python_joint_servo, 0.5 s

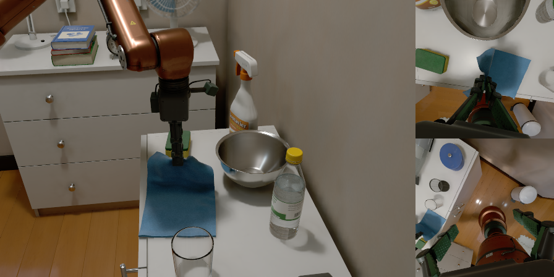R joints 126 44 -87 78 -56 97 -120, 510 5 401, 0 0 -100, 0 -100 0, 138. L joints 27 118 -39 126 104 -62 65, 396 539 108, 0 0 -100, 62 -78 0, 4. Torso joints 343. Camera 909 -11 656, -51 66 -55, 79 61 0
right.servo_j([2.200, 0.765, -1.518, 1.358, -0.979, 1.688, -2.086])
right.gripper.move(0.138)
left.servo_j([0.467, 2.062, -0.687, 2.204, 1.821, -1.078, 1.126])
left.gripper.move(0.004)
torso.move(0.343)

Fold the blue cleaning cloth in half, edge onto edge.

right.servo_j([2.200, 0.766, -1.518, 1.360, -0.979, 1.688, -2.086])
left.servo_j([0.558, 1.678, -0.595, 2.202, 1.579, -1.374, 1.409])
left.gripper.move(0.000)
